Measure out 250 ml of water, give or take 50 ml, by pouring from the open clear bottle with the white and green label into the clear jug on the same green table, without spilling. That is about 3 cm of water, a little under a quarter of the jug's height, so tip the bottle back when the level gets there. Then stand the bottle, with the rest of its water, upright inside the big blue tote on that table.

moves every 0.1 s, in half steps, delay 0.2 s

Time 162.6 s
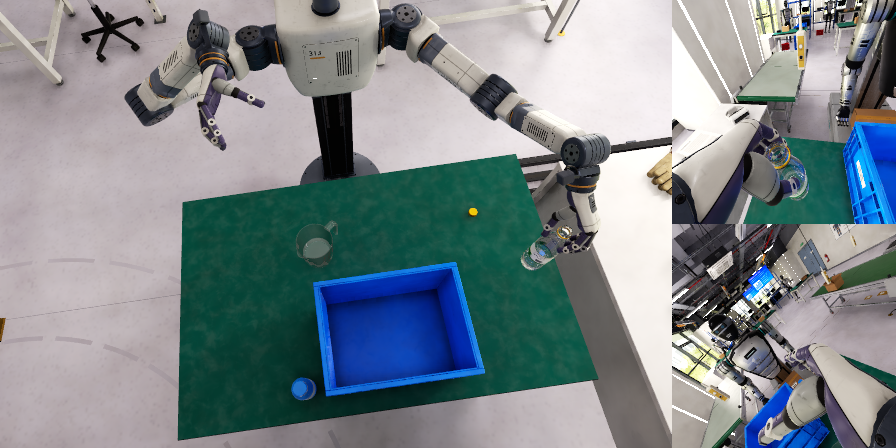C567 R436670381573524436433504426096t515488623i521606624m504606625r487607622l472604602e357714435 L614734329462589473442500581036t515481624i521432625m504427625r487434622l472434609e593726433

B500495441
B501494433
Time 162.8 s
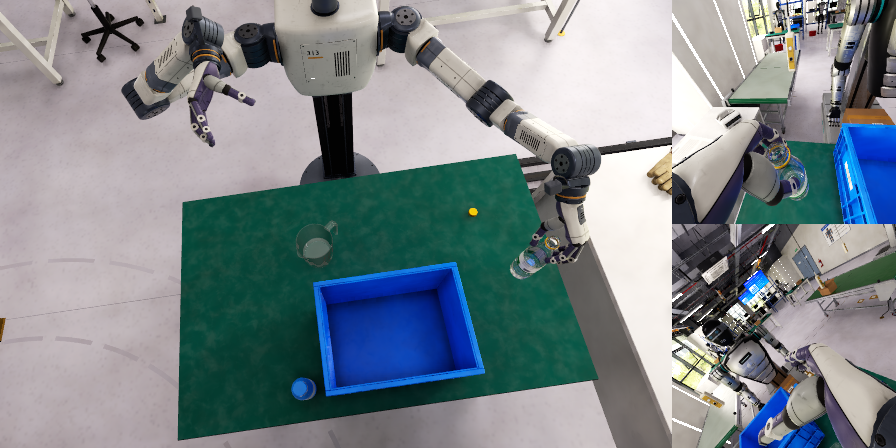C567 R427670385568524431428504430096t515488623i521606624m504606625r487607622l472604602e352714443 L601734320460589476448500585036t515481624i521432625m504427625r487434622l472434609e587726426

B501494429
B501495426
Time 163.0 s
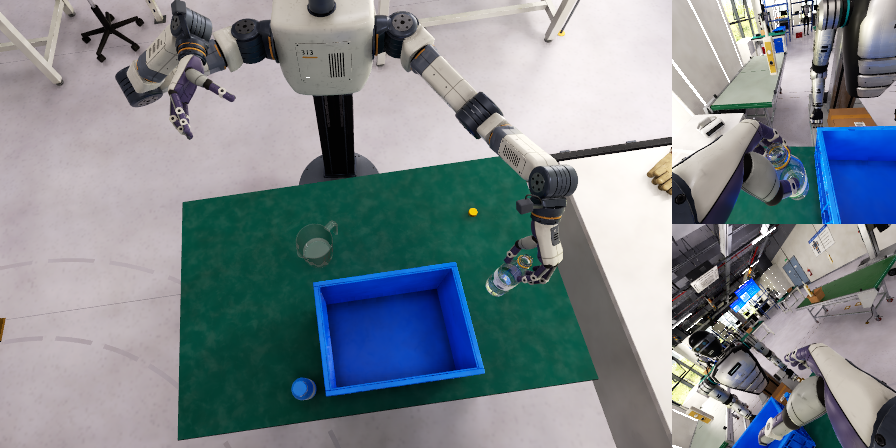C567 R413670390561524424422504438096t515488623i521606624m504606625r487607622l472604602e345714456 L580733309458589480456500590036t515481624i521432625m504427625r487434622l472434609e577726415

L501498502 B501495425
B501495430
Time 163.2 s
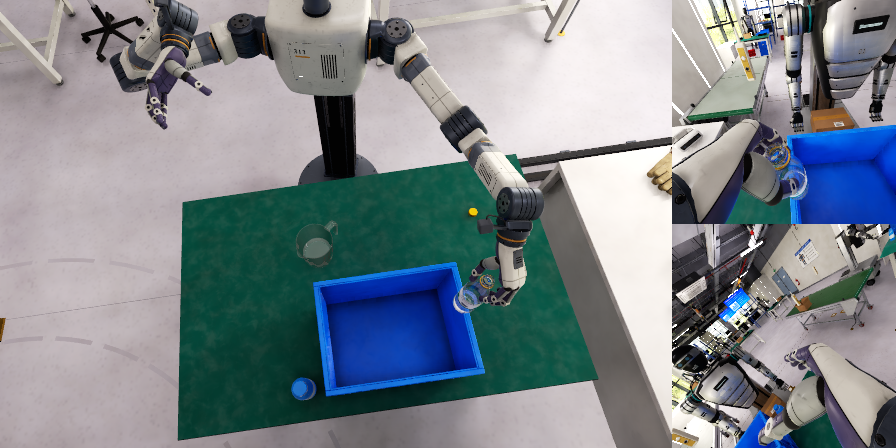C567 R399671398552524418415504447096t515488623i521606624m504606625r487607622l472604602e339714471 L556733298456589485467500594036t514481625i521432625m504427625r487434622l472434609e565726404

L501498502 B502495435
B502496445
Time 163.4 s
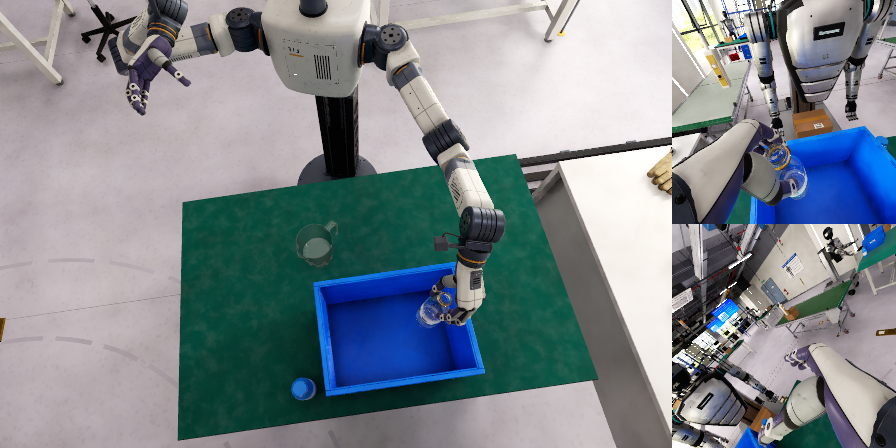C567 R384670409541524412409504459096t515488623i521606624m504606625r487607622l472604602e334714487 L526733290455589491479500598036t514481625i521432625m504427625r488434622l472434609e552726395

B501497455
B501498468
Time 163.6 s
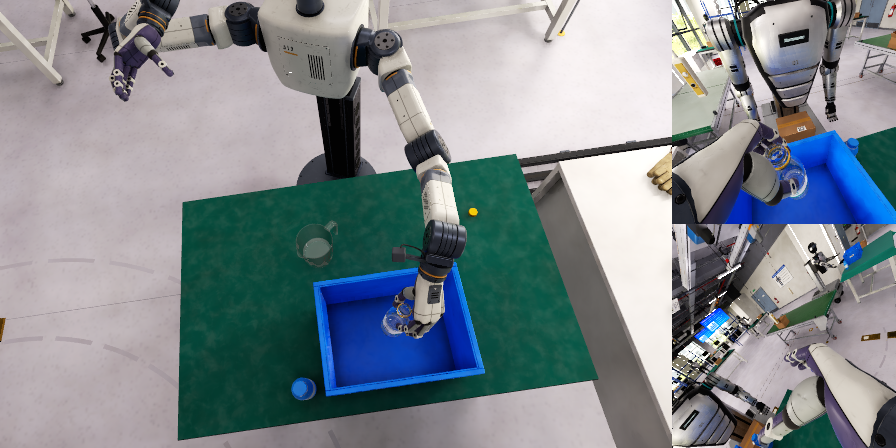C567 R375671417534524409406504466096t515488623i521606624m504606625r487607622l472604602e332714499 L507733286454589494487500599036t514481625i521432625m504427625r488434622l472434609e541726389

B501499481
hold
